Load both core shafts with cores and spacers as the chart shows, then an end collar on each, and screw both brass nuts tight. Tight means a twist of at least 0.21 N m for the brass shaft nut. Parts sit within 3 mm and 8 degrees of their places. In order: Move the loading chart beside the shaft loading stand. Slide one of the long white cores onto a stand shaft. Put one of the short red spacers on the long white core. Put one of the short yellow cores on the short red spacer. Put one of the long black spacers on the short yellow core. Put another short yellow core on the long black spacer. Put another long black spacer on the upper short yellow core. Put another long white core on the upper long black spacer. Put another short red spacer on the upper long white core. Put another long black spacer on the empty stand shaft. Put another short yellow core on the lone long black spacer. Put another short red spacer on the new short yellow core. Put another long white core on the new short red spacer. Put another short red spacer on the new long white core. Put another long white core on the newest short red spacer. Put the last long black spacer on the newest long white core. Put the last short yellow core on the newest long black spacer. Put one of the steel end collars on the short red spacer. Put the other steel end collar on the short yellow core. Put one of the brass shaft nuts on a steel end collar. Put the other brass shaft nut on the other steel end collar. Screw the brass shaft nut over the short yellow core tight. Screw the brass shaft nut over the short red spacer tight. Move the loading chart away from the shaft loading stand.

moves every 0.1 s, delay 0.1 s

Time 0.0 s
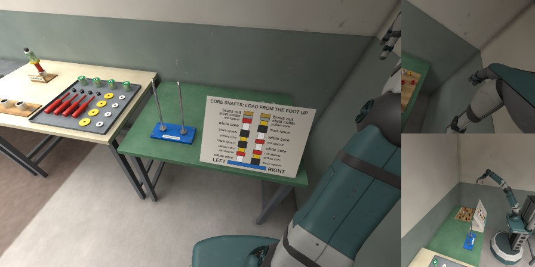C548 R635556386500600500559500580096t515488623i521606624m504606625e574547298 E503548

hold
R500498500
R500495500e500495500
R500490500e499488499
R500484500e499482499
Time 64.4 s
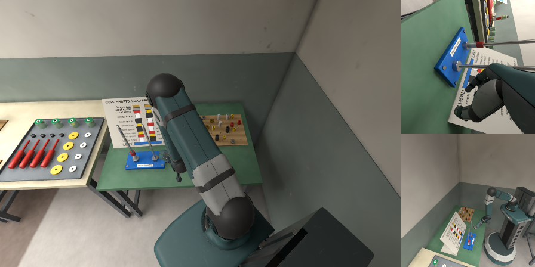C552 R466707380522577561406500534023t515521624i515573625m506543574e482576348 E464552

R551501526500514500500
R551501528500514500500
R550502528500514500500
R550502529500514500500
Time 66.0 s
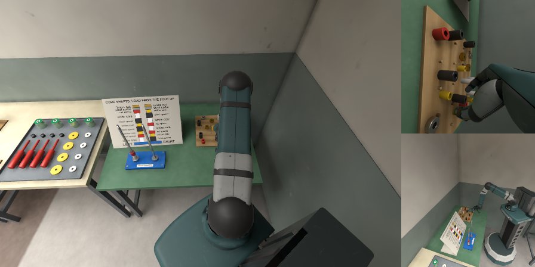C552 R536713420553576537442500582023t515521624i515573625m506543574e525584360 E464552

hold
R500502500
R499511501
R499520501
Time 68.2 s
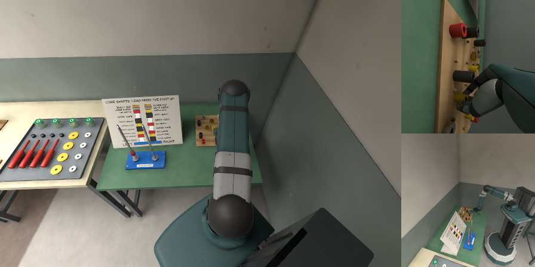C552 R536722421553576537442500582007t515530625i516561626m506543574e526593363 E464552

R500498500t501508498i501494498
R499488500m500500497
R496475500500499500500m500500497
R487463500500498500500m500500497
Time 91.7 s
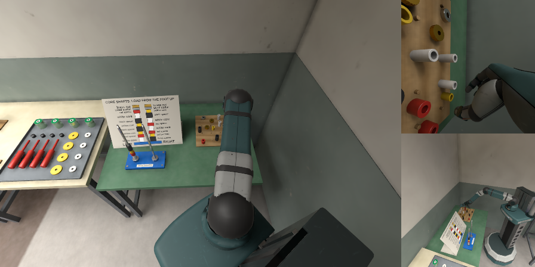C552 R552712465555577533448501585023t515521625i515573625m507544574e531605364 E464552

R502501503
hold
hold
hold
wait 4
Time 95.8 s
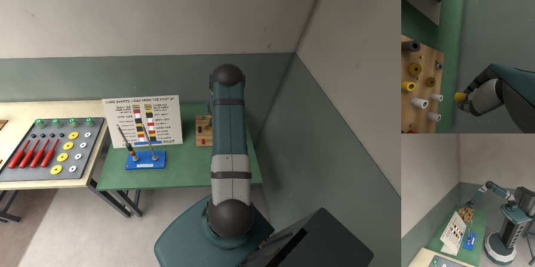C552 R517690445548576544432500574004t515534624i515563625m507544567e514572354 E464552

R453478472499492500500
R452478472499491500500
R453478472500491500500
R453478472500491500500
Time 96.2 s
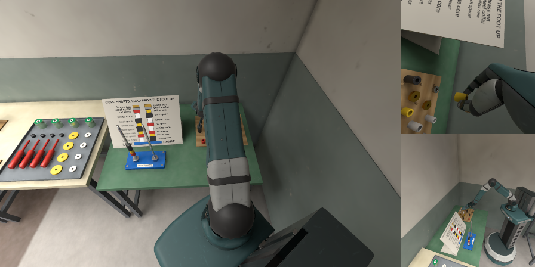C552 R498680434542576550424500564004t515534624i515563625m507544567e506561345 E464552

R454478473499491500500
R453479473499490500500
R453479473500490500500
R453478473500490500500
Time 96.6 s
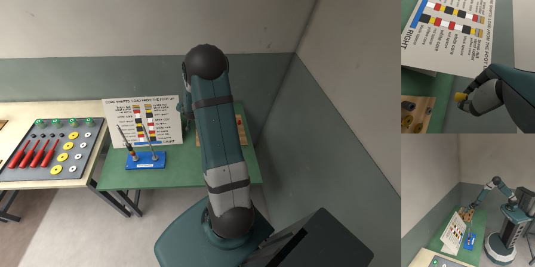C552 R479671422535576555415500553004t515534624i515563625m507544567e500552335 E464552

R453478473499490500500
R452477472499489500500
R452476472500489500500
R453476472500489501500
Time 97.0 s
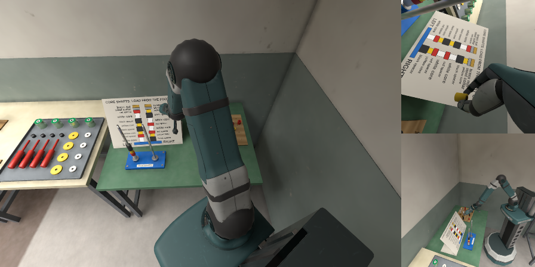C552 R460661411526576559408501539004t515534624i515563625m507544567e496546325 E464552

R453476473500489501500
R452476472499489500500
R452477472499489500500
R452477472500489501500
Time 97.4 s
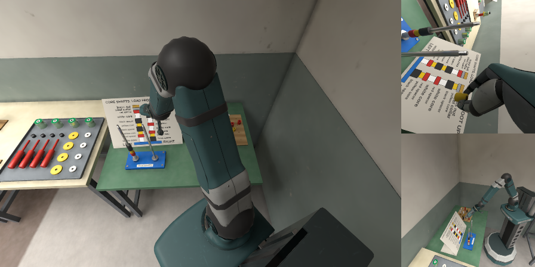C552 R441651400516576562403501525004t515534624i515563625m507544567e493541315 E464552

R452478471500489501500
R452480471500489500500
R452485472499490500500
R454490473499490500500
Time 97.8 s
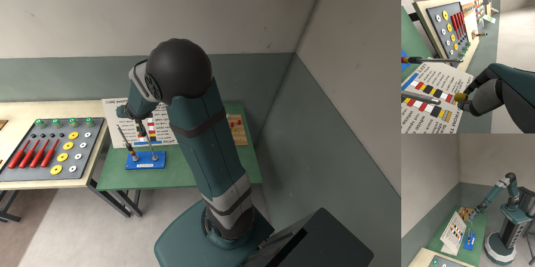C552 R421642388506576564400500509004t515534624i515563625m507544567e491539308 E464552

R463498478500492500500
R474505483500494501500
R486505490
hold
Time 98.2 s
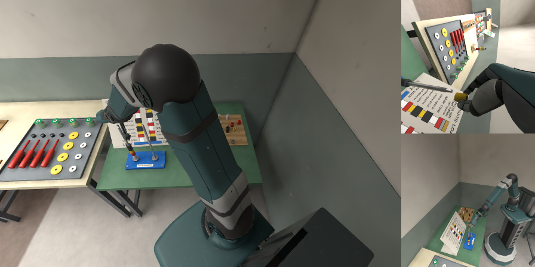C552 R407642380500576564400500499004t515534624i515563625m507544567e487541307 E464552

hold
hold
R499501500
hold
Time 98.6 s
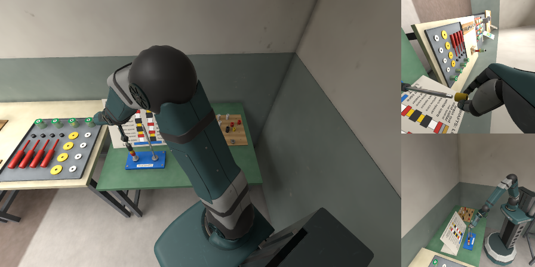C552 R407642380499577564400500499004t515534624i515563625m507544567e486541307 E464552

R500501500
R501502500
R501504500
R501504500
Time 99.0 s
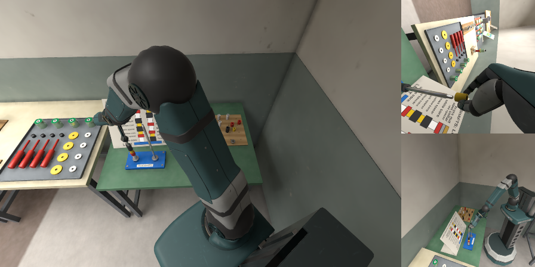C552 R407643380499577564400500499004t515534624i515563625m507544567e486541308 E464552

R501504500
R501504500
R501504500
R500504500
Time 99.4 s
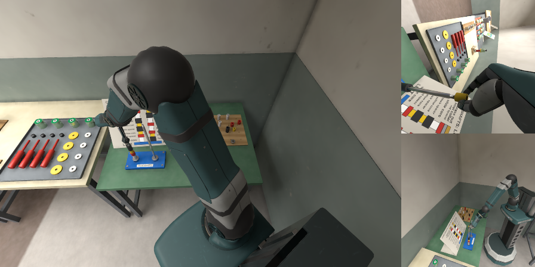C552 R407645379499577564400500499004t515534624i515563625m507544567e485542308 E464552

R500503500
hold
hold
hold
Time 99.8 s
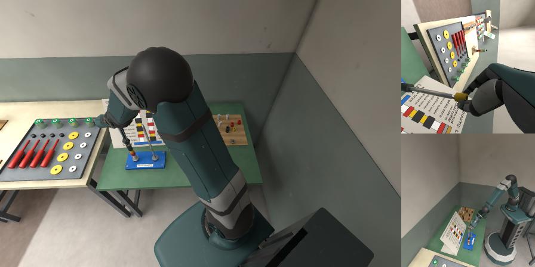C552 R407646379499577564400500499004t515534624i515563625m507544567e485542309 E464552

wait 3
R501500500
hold
hold
R500500500
R500502500
R500510500
R500519500
R500531500
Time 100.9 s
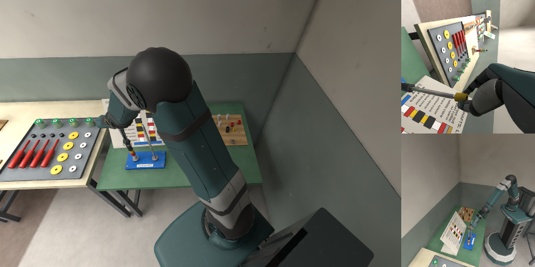C552 R407649379499577564400500499004t515534624i515563625m507544567e483543310 E464552

R501540500
R500546501500500500500
R500546501
R500545500
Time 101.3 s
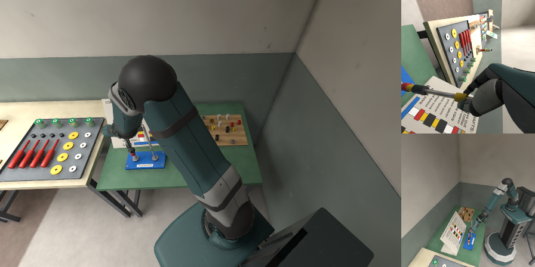C552 R408666380500577564400500499004t515534624i516562625m507544567e474552318 E464552

R500542499
R500534499
R500525499
R500513500
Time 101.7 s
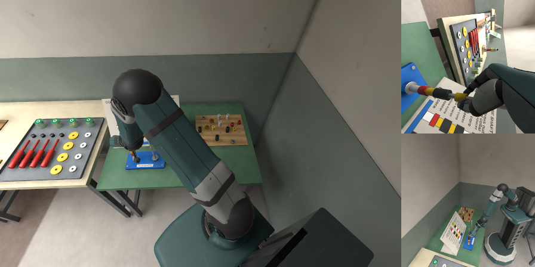C552 R408682380500577564400500499004t516534624i516562625m507544567e467562323 E464552

hold
hold
hold
R500501499t500503499i500497499m500500499
Rt501500500i500500501m500500501
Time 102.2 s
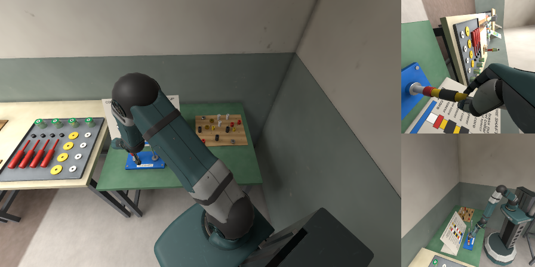C552 R407684380499576564400500499004t515534624i515562625m507544566e467562324 E464552

R500500498t500498500i500502500m500500501
R500500496t500496500i500504500m500500501
R501499489500499500500t500488500i500510499m500500502
R504500480500497500500t500488500i500510500m500499503
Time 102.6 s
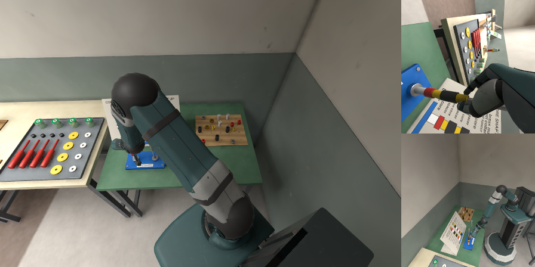C552 R408684377499577564400500498012t515529624i515567625m507544568e467562323 E464552

R515502472i500506500m499499505
R528505470i500502500m499500505
R540508475500501500500
R548510482500504500500
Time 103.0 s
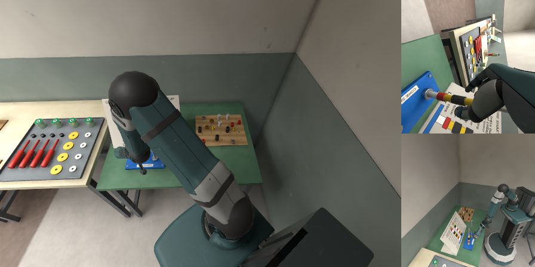C552 R418686366498577564400500497023t515520624i515574625m506543573e468559321 E464552

R552511491500506500500m500500501
R552511498500508500500
R553511504500509499500
R554512508500511499500
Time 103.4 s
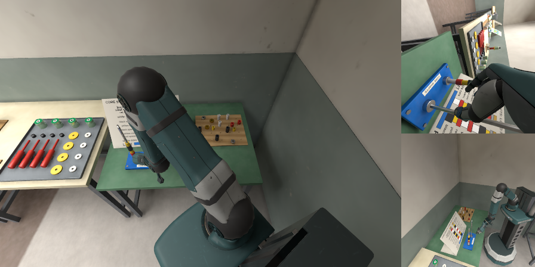C552 R440690364504577564400500507024t515520624i515574625m506543574e472560326 E464552

R553512512500512500500
R551512516500513500500
R550512520500514499500
R550512523500514499500
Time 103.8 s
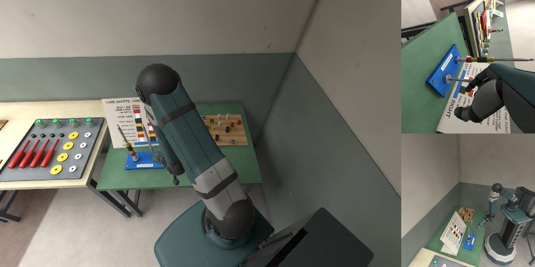C552 R461695370516577562403500525024t515520624i515574625m506543574e479564337 E464552

R549511526500515499500
R547510528500515500500
R546510530501514500500
R545511531501514499500
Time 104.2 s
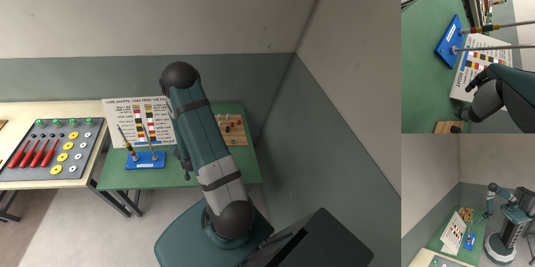C552 R481700380529577557411500545024t515520624i515574625m506543574e490569347 E464552

R543511534500513499500
R542510536500513500500
R541510537500512500500
R541510537500511500500
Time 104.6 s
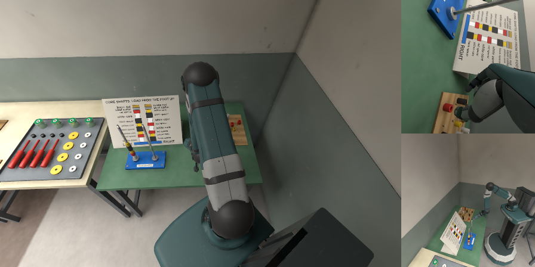C552 R498705395539577551421500561024t515520624i515574625m506543574e502574354 E464552

R540510538500511499500
R539510537500510500500
R537510536500509500500
R535511533500508500500
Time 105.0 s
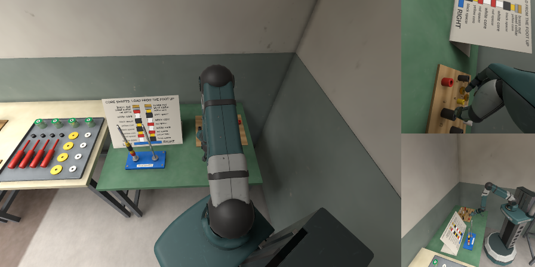C552 R514709410546577544430500572024t515520624i515574625m506543574e513579358 E464552

R529509525501506500500
R522507515501505500500
R512504507
R505501502
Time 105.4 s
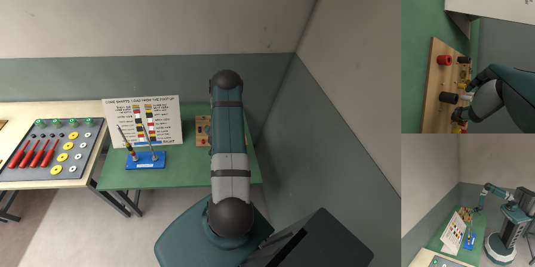C552 R523712418549577541436500577024t515520624i515574625m506543574e518583360 E464552

hold
hold
R500507501
R501515502
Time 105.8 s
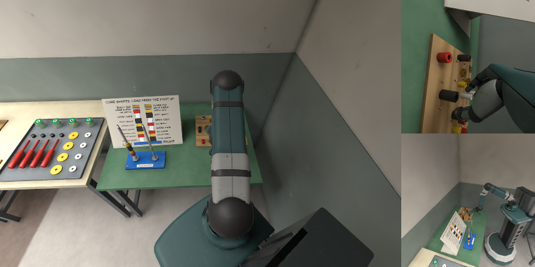C552 R524713418549576542436500577024t515520624i515574625m506543574e519584360 E464552

R501518502
R501515501500500500500
R500509500
hold
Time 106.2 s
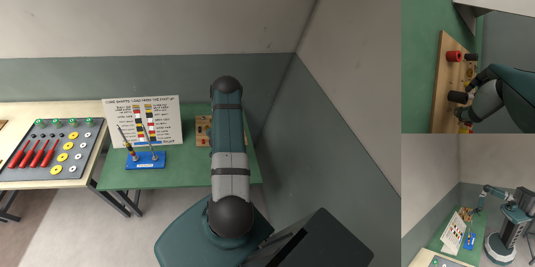C552 R524720418550576541436500577024t515520624i515574625m506543574e519590362 E464552

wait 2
Rt501505500i500495500
hold
Rt500504500i500495500
Rt500504500i500495500
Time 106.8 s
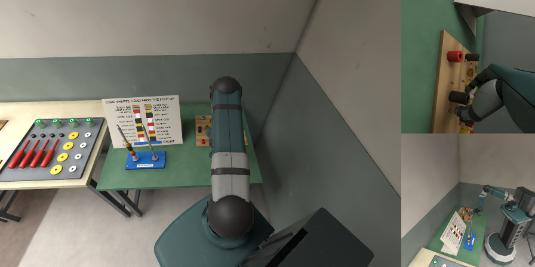C552 R524720418549576541436500577018t515524624i515570625m506543574e519590362 E464552

Ri500495500
Rt500503500i500495500
Rt500504500i500495500
Ri500495500
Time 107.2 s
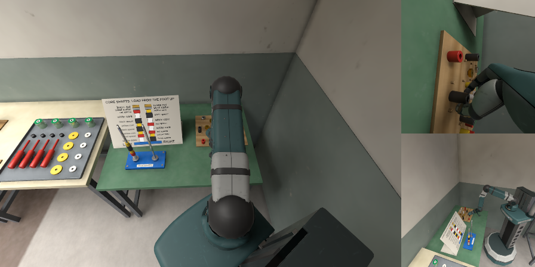C552 R524720418549576541436500577012t515527624i516565626m506543574e519590362 E464552

Rt500504500i500494500
Rt500502499i500496499
Rt500505499i501494498m500500497
hold
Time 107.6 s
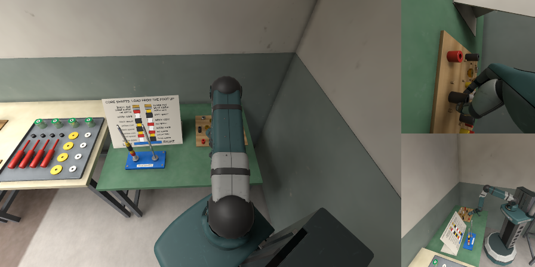C552 R524720418549576541436500577010t515528624i515562626m506543574e519590362 E464552

R500493500t501509498i501494498m500500497
R499482500m500500497
R492469500500498500500m500500497
R482458500500496500500
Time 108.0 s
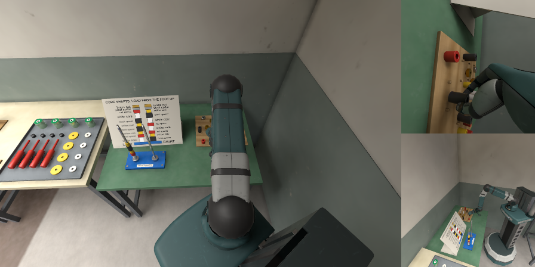C552 R524715418549576541436500577009t515529624i516562625m506544570e518583360 E464552

R472454500500494500500t501507499m500500497
R465456499500493500500
R460459497500492500500
R457462496500491500500t500507498m500501498
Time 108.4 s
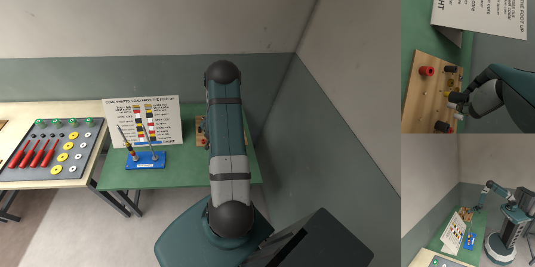C552 R511696418545576546429500570009t515529625i516562625m506544567e511567351 E464552

R456464494500491500500
R455465492499490500500
R454467490499490500500
R453468489500490500500
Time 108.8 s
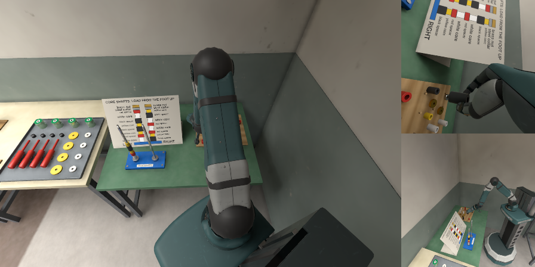C552 R493681415539576551420501560009t515529624i516562625m506545565e504555340 E464552

R453468488500490500500
R453468487500490500500
R452469486500490501500
R452471485500490501500
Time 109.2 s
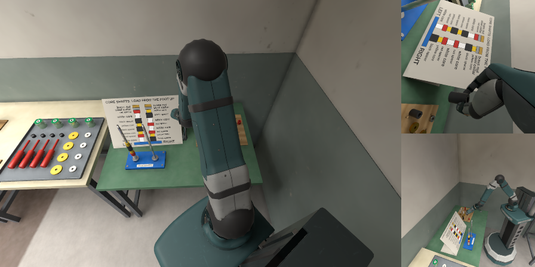C552 R473667410531576557412500547009t515529624i516562625m506545565e499547328 E464552

R452472483500490500500
R452471481500489500500
R452471480500489500500
R451472479500490501500
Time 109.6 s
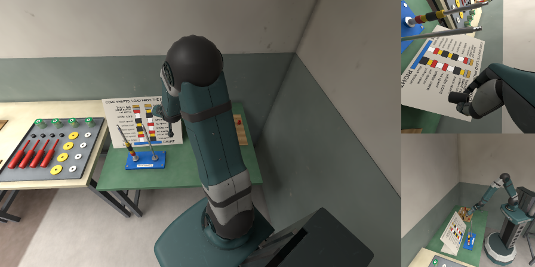C552 R454655403522576561406500533009t515529624i516562625m506545565e496541317 E464552

R451474478499490501500
R451475477499489500500
R452477476500489500500
R452479474500489500500
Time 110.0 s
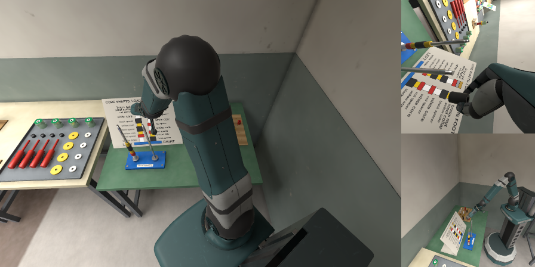C552 R434644394513576563402501519009t515529624i516562625m506545565e494538309 E464552

R452482473500489501500
R452488472500490501500
R458496476500491500500
R468504482500493500500t502507499
